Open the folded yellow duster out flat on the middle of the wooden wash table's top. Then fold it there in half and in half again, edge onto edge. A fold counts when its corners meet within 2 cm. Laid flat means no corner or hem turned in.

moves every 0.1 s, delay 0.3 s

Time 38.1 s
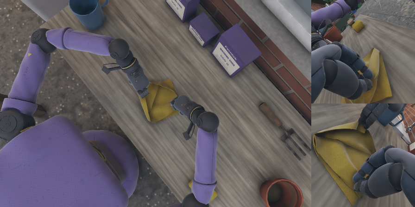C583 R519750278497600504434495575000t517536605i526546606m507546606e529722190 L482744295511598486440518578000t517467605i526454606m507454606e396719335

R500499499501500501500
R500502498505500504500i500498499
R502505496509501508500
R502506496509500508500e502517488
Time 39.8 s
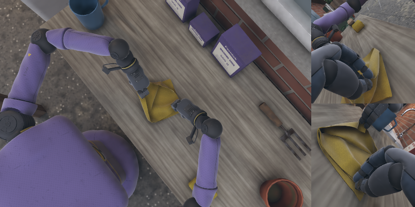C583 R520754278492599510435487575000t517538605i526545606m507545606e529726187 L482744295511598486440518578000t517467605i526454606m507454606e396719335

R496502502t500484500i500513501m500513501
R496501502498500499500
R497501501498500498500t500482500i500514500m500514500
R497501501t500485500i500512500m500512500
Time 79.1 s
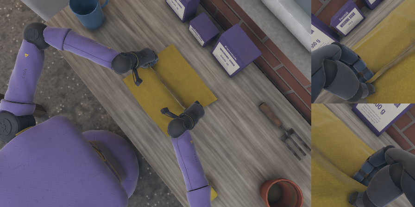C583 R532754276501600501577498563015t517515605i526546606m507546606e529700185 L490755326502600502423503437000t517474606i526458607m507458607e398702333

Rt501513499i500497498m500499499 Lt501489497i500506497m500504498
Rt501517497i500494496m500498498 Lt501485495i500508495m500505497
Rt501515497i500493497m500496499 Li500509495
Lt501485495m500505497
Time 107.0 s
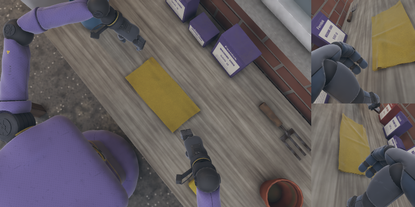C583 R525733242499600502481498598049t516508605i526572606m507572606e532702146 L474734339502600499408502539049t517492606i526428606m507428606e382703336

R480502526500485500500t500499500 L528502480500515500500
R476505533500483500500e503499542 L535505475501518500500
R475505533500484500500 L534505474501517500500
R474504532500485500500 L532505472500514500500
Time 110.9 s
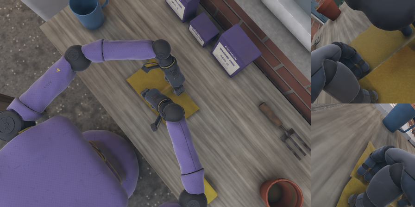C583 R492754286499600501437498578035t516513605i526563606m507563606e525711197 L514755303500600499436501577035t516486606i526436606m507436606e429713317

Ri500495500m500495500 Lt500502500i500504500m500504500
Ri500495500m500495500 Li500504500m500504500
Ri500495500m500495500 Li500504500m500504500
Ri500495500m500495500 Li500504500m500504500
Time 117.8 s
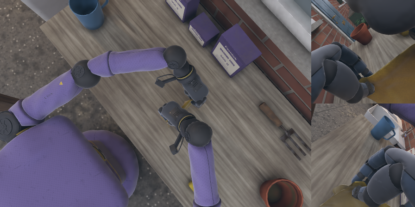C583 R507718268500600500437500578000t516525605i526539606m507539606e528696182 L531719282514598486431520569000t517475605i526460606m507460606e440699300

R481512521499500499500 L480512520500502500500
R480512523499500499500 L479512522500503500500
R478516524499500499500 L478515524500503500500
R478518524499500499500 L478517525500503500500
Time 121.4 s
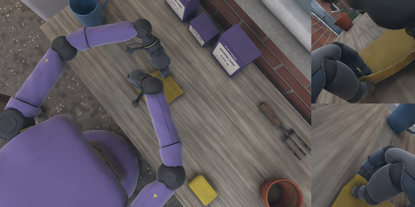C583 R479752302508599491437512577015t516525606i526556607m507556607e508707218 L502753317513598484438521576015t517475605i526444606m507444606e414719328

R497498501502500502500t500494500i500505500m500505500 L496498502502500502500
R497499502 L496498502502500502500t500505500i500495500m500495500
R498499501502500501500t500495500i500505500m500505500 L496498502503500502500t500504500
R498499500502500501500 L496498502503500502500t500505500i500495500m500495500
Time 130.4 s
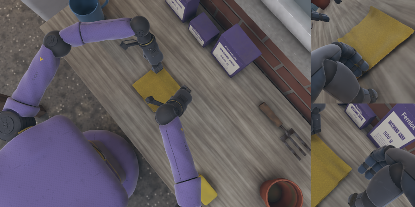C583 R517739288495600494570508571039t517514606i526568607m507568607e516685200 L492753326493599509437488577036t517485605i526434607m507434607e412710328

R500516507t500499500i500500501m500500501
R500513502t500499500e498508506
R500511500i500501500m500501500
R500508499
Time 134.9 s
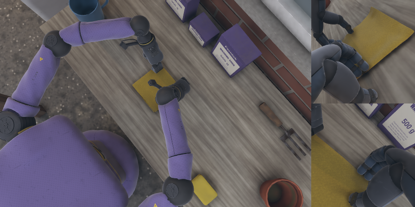C583 R517751297490599491577514563037t517514605i526567607m507567607e512693210 L492751326493599509437488577036t517485605i526434607m507434607e412709328

R501478488501496499500t500498500i500502500m500502500 L494480502499494499500t500502500i500498500m500498500
R501476479502493498500e510484478 L489478504498489498500e484489505
R502476472503492497500t500497500i500503500m500503500 L486478505497485497500t500503500i500497500m500497500
R502478469503491497500 L484479505497482497500
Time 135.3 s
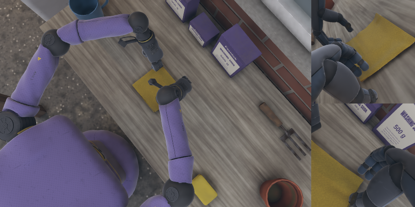C583 R518743295490599491575513565037t517514605i526567606m507567606e513689206 L491744327493599508434489574037t517486605i526433607m507433607e410706329

R502481468503490498500t500497500i500502500m500502500 L484481506497482497500t500503500i500498500m500498500
R501482469502490498500 L484481506498483497500
R501483469502491498500t500498500i500502500m500502500 L484480505499483497500t500502500i500498500m500498500
R500485470502492499500 L484481504499483498500
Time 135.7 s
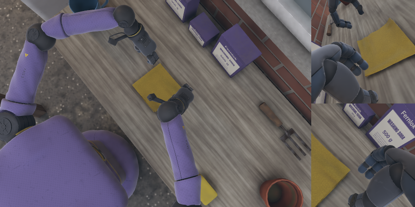C583 R519734282495600495566507575043t517511605i526570606m507570606e519683191 L485735330496600502417495556043t516489605i526431607m507431607e398701333

R500487470502492499500t500498500e508498469 L484482503499483498500t500502500i500498500m500498500
R499488470502492499500e506498468 L484482503500483498500e478491499
R499488470502492499500i500501500m500501500e506501468 L483483503500483499500e479489499
R498489470501492499500e505502469 L483483502499484499500i500499500m500499500
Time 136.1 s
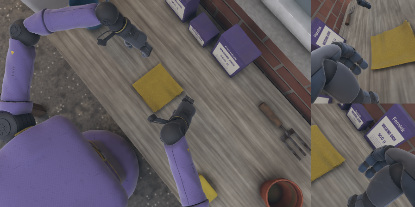C583 R519728269499600498556502583046t516510605i526571606m507571606e524681176 L478727332499600500405499533046t516491605i526429607m507429607e386698334

R498492470501492499500t500499500 L483484501500484498500t500501500i500499500m500499500
R498493470501492499500 L483485501500483499500
R497495472501492500500 L484487501500484500500
R498497483 L490492500500490500500
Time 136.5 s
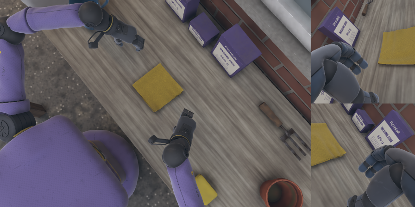C583 R518724257501600501545499589048t516508605i526572606m507572606e525681161 L471721333502600500400502508048t516492605i526428606m507428606e376694334

R499498494
L499499500
R500499500500500500500
hold
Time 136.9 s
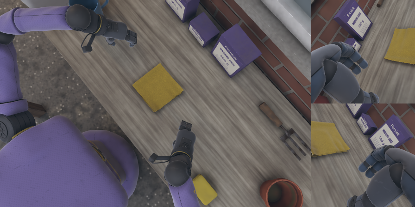C583 R518723249501600502539498592049t516508605i526572606m507572606e526683153 L467717334502600500400502492049t516492605i526428606m507428606e371693333

R499499499
hold
hold
hold
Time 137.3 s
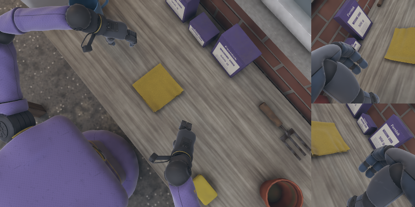C583 R518723249501600502539498592049t516508605i526572606m507572606e526683153 L467717334502600500400502492049t516492605i526428606m507428606e371693333

hold
hold
hold
hold
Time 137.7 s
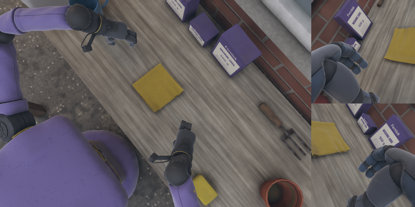C583 R518723249501600502539498592049t516508605i526572606m507572606e526683153 L467717334502600500400502493049t516492605i526428606m507428606e371693333

done
